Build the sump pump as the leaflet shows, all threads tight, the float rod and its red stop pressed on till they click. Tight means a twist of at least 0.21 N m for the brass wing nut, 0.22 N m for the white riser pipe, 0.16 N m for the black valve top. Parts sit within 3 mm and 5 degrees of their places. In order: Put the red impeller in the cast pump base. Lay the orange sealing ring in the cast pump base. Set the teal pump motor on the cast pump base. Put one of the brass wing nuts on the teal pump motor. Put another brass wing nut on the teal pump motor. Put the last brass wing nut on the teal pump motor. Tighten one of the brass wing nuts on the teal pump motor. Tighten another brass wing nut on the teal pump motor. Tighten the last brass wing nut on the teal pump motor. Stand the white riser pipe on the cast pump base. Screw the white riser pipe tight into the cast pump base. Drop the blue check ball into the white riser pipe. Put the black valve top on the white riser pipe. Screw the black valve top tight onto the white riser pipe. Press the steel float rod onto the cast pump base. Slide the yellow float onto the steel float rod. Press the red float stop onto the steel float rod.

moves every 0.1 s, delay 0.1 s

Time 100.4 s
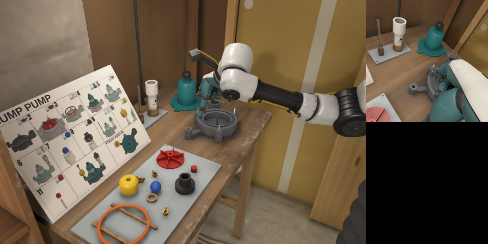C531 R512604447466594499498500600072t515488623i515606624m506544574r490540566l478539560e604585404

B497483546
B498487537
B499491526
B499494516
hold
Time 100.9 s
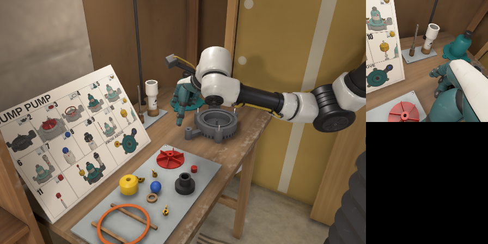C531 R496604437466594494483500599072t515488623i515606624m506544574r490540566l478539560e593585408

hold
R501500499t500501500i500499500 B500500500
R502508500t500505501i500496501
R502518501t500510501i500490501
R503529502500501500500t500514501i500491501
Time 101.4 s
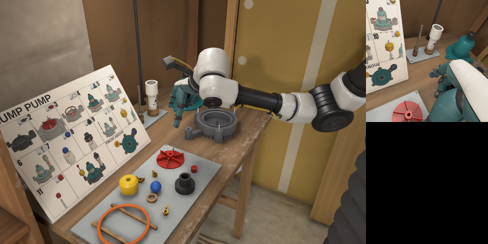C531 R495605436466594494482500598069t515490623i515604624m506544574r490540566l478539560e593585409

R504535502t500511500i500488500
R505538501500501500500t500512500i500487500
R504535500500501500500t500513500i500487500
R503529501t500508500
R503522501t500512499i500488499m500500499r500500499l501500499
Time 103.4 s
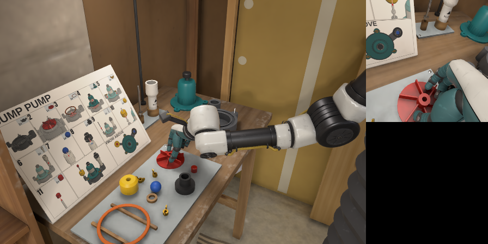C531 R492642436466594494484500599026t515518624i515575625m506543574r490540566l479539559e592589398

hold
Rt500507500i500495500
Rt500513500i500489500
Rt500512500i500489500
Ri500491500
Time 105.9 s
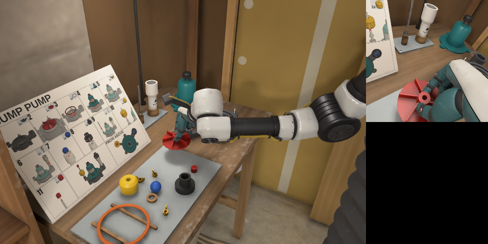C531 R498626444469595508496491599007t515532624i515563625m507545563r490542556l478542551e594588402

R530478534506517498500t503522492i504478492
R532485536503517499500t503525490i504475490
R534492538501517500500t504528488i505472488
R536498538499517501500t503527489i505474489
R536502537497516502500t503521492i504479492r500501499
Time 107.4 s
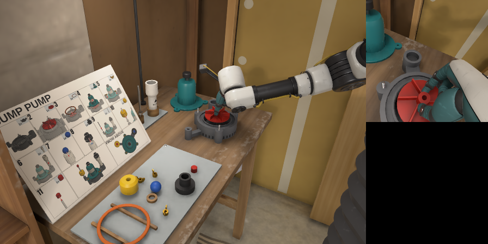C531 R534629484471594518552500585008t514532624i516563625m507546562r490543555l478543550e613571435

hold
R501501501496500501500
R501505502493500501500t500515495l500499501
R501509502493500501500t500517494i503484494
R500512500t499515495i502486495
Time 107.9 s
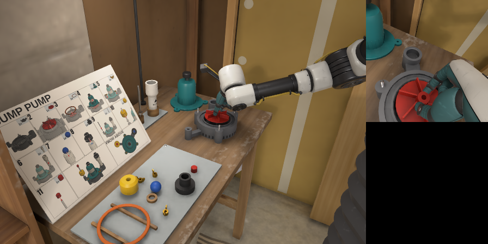C531 R535631484470595513552505585007t518532624i515563625m507545562r490543555l478542551e613569436

R500514499
R500514499
R500512499
R500510498500500500500
R500506498
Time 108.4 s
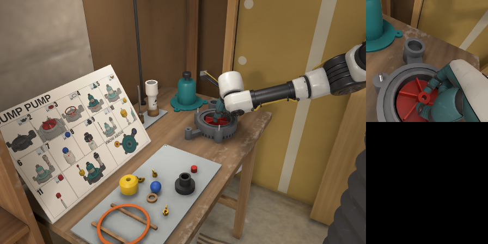C531 R535638485470595511552507585007t517532624i515563625m507545562r490543555l478542551e612572433

hold
R500499499
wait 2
Rt500508498i501493498
Rt500501500i500500501
Rt500498500i500502500
Rt500496500i500504500
Rt499491500i500508500m500500502r500499502l500500501
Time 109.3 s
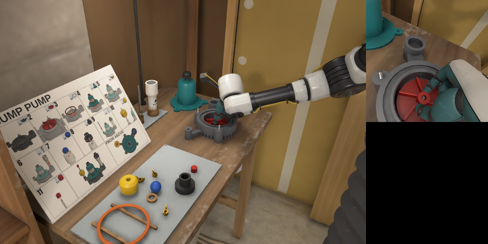C531 R535639484470595510552507585011t517529624i515565625m507545562r490543555l478542551e611573431

Rt499491500i500508500m500498507r500498506l501497503
Rt499495500i500504500m500499509r500499504l501499504
Rm500499507r500497504l501498504
R500493499m500500505r500498504l501500505
R500485499
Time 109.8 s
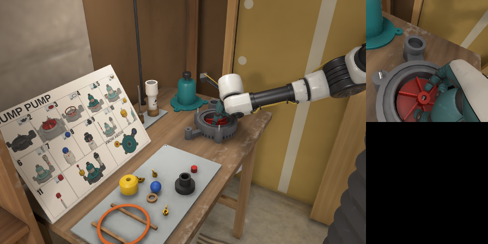C531 R535639484470595510552507585022t515521624i515572625m507543572r490540561l479539556e611573431

R500477500r500500502l500500502
R500473500r500500502l500500501
R500472499l500500501
R500476498
R500483499r500501501
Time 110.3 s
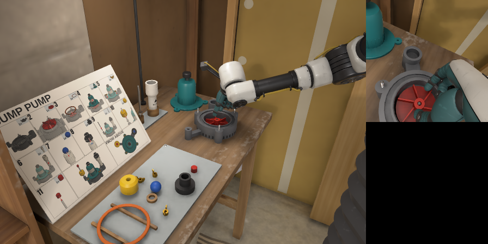C531 R535628484470595511552507585022t515521624i515572625m507543574r490540565l479539559e614567438

R500491499
hold
R500498499
hold
Ri500501500
Rt500494501i500510500m499501505r500500501
Rt499475500i501529496m498513524r499502515l501499506
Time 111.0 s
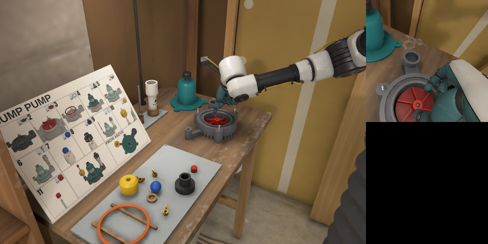C531 R535625484470595510552507585022t515521624i515572625m507543574r490540566l479539559e614563441

Rt500456491i503543489m497546540r496523541l499506528
Rt499455483i505539486m498577528r494563544l494539544
Rt500468482i505528485m500572506r496579522l490579521
Rt500485489i503514491r500563496l491573495
Rr503530490l497540482
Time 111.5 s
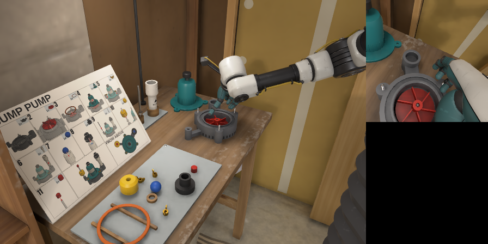C531 R535625484470595510552507585096t513470612i520624611m504617614r485599616l473581606e614563441

Rt501499498m500503498r502512493l500512489
R499498498500499500500l501505495
R494498492502495499500l500504496
R488498486504490498500
R483499479506485497500
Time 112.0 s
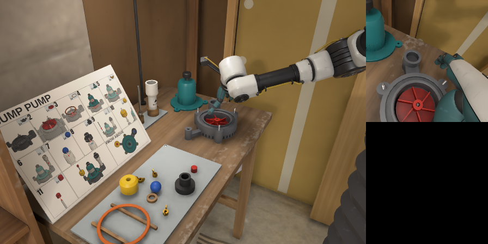C531 R534625484470595510550506586096t515464606i521629607m504630608r487631604l469624584e614564441

R480498476507482497500
R478499474508481497500
R478498475508481497500r500499501
R479499475508482496500t500501501i500499501m500499501
R479499474508481496500
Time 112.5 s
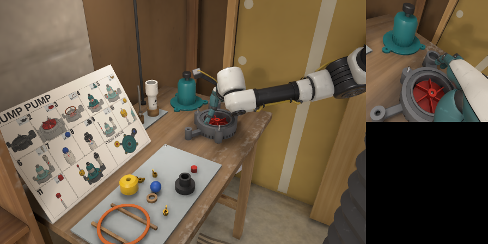C531 R525625473472595513523493597096t515464606i521629607m504630608r487631604l469624585e613575430

R479500474508481497500
R479499474507481498500i500501500l501500500
R480498474507481498500t500503502i500499501m500499500l501500500
R480498472507480497500t499500500i500500501l500500499
R480499472507480497500
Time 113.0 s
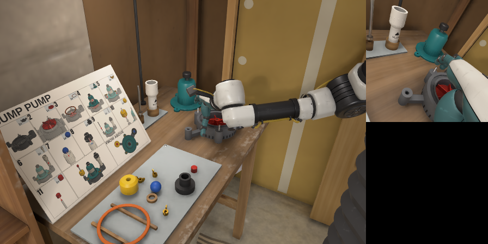C531 R514625461473595517490480597096t516465608i521629608m504629609r487630605l470624585e611583419

R481499472506480498500i500499501m500501500r500499501l500500499
R481499472505480498500t500500501i500499500m500500501l500501499
R481499471505480498500t500500501
R481499471505480499500
R482499471505480499500
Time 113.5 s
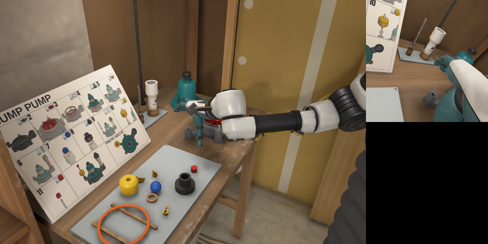C531 R505625447472594517456471585096t515465608i521628609m504629610r487629606l470623586e610587411

R482498471505480499500
R482498470505480499500
R482498470505480498500t500501500
R483499470504480498500
R483499470504480498500
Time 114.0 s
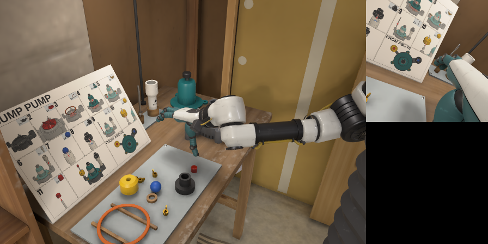C531 R496625432469594516430466562096t515465608i521628609m504628610r487629606l470623585e608590404

R483499470504479498500r500499501
R483499469504479498500i500499501m500499501
R483499470503480498500
R484499470503480497500
R484500470504480496500
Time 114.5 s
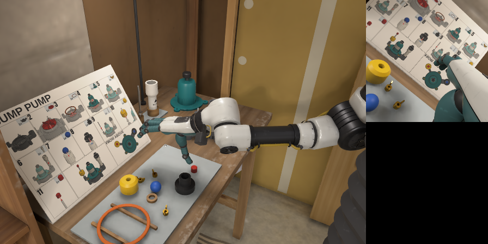C531 R487626417468594511411466532096t515466608i521627609m504628611r487628607l470623585e604591398

R485500469504480496500
R485501469503480496500
R485501469503480495500
R486501469504480495500
R486501469503480495500
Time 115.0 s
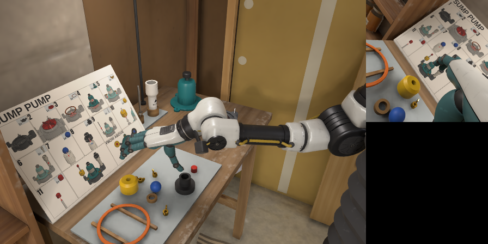C531 R479627402472596506404472498096t515466608i521627610m504628611r487628607l470623585e595591392

R487502469503480494500
R487501469503480494500
R488502469504480493500
R488502469503481493500
R488503469503481493500
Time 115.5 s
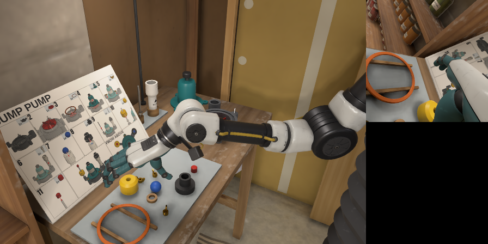C531 R473629387480598504408483463096t515466608i521627610m504628611r487628607l470623585e582588386

R488503470503481493500
R489502470503482493500
R491501474503484494500
R493500478502487496500
R496499488501493498500
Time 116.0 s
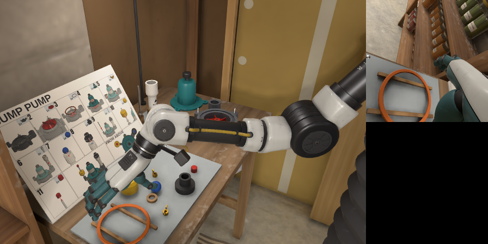C531 R467631372491600505423496436096t515466608i521627610m504628611r487628607l470623585e567580378

hold
R501498499500500500500
hold
hold
R500508499
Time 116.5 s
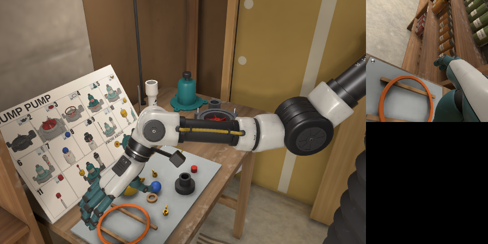C531 R466631370493600505428498431096t515466608i521627610m504628611r487628607l470623585e564578377

R500517500
R501525500
R500526501501500500500
R501524500
R500518499
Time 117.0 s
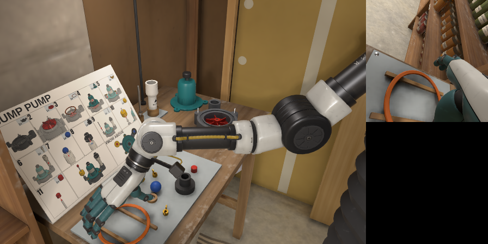C531 R466641370493600505428499431096t515466608i521627610m504628611r487628607l470623585e562576376

R501511499
R501505499
hold
hold
hold
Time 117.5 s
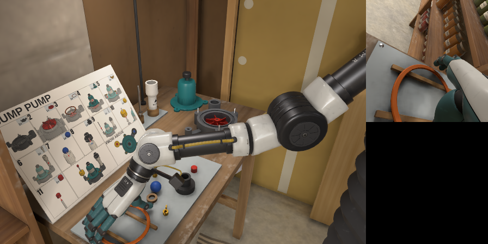C531 R465647370493600506428499431096t515466608i521627610m504628611r487628607l470623585e560574376

Rt500506506i500488509m500488509r500488509l502489511
Rt500511509
Rt500511508i500492506m500492506r500492506l501494506
Rt501508504i500496503m500496503r500496503l500497503
Rt501499500i500498501m500499500r500496503l500496503
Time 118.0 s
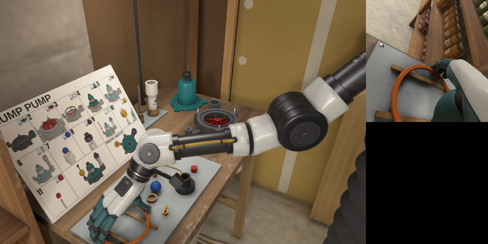C531 R465646370493600506428499431096t515474616i521617617m504618619r487617616l472614595e560574376

Rt500499498i500495501m500497500
Rt500503501i500494502m500496500
Rt499505501m500498500
Rt499508504i500493504m500495503r500496502l500497502
Ri500491504m500493503r500495502l500496503
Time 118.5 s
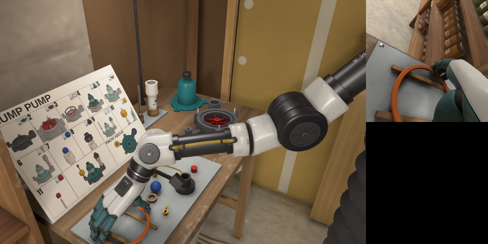C531 R466647370493600506428499431096t516476616i521616618m504617619r487613619l472610598e560574376

Ri500490504m500492503r500497501
hold
hold
R502486500
R503474501500500501500t497505501
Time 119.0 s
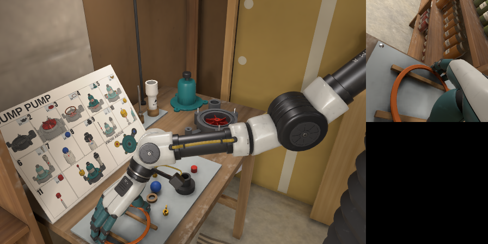C531 R466646370493600506428499431096t516477617i521616618m504616620r487611619l472606601e560574376

R507463507500499506500
R513462513499498509500
R518461519499497513500
R520459522498497515500t496503500r501497501
R520463520498497514500
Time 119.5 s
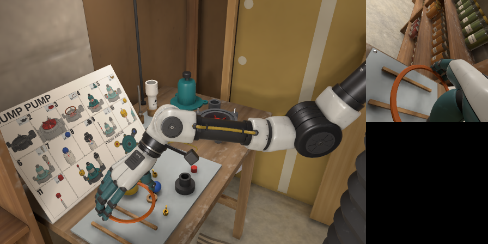C531 R470629376479598504430488429096t516478617i521616618m504617620r487612619l472606601e572583382

R516469516499497511500
R510480510499498507500
R504489504
hold
hold
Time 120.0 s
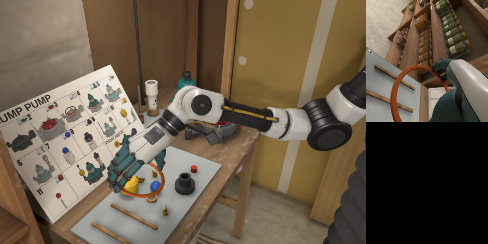C531 R475618382466594502435477427096t515478617i521616618m504617620r487612619l472606601e584587393

hold
hold
B499498500
Rt496502500i499489504m501492502r501496501 B496494501
B494490502
B491487503
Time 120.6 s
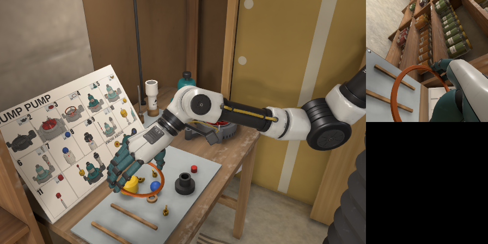C531 R475618382466594502435478427096t515478617i521616618m504617620r488612619l472606601e584587394

B489483504
B487479504
B485476505
B483473506
B481470506
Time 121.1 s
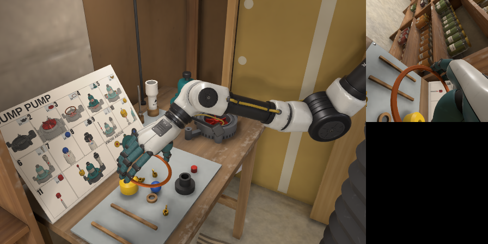C531 R480618391466594501436478426096t514477616i521616618m505617620r488612619l472606601e588587403

B479467506
B478465507
Rt498502501m500493502 B476463508
B476462508
B475460508
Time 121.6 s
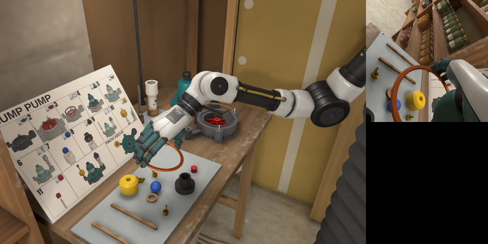C531 R488618405466594500438477425096t514477617i521616618m505617620r488612619l472606601e596587420

B474458509
B473458509
B473457509
B473457509
B473458509
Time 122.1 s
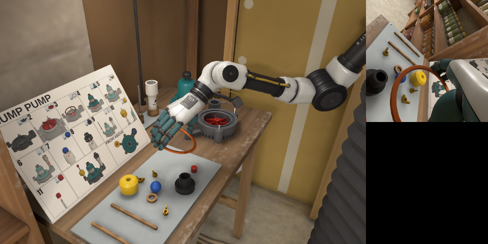C531 R497618423466594499440477423096t515477617i521616618m505617620r488611619l472606601e605587442

B474459508
B475460508
B476462508
B476463508
B478466507
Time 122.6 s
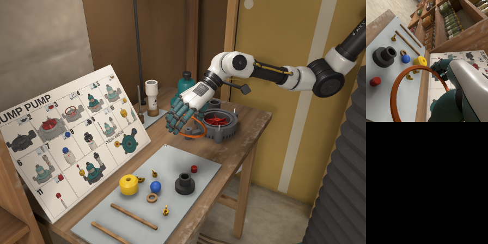C531 R506618442466594498443477421096t515477617i521616618m505617620r488611619l472606601e613587463

B480469506
Rt499502500m499493501r500496502 B482471506
B484473505
B486477505
Rt497503501m500494502r501495502 B487481504
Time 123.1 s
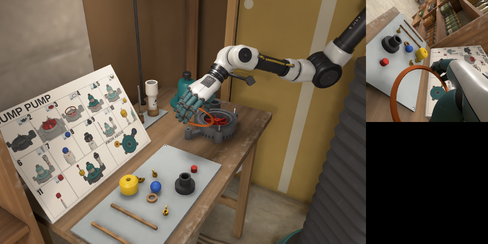C531 R512618456466594497445477420096t516477617i521615618m504616620r487611620l472606601e619587480

B489484503
B492487502
Rt496503500i500490504r501494502 B495492502
B497496501
hold
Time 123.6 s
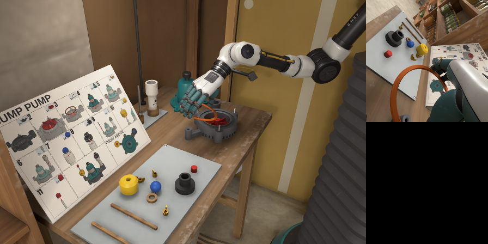C531 R515618463466594497445477419096t516477617i521615618m504616620r487610620l472606601e621587488

hold
hold
hold
hold
R509501509501499496500
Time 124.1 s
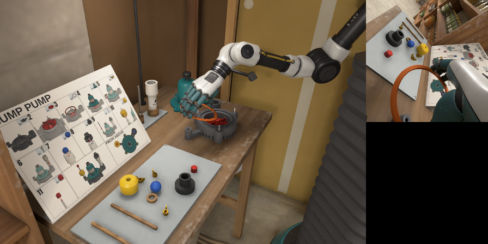C531 R515618463466594497445478419096t516477617i521616618m504616620r487611620l472606601e622587489

R517505519502498492500
R525509530502497488500t495503501m501494502
R530511535502497486500
R532513537503497485500
R532513534503497486500
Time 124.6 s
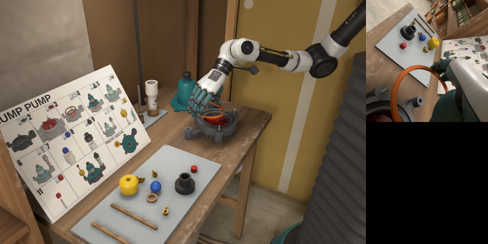C531 R524622474480598498446487417096t514477617i521616619m505617621r487611620l472606601e624585499

R523515524502497489500
R514517514502498493500t498502500i500491504m500494501
R506512505t498501500
hold
Ri499490504r501495501
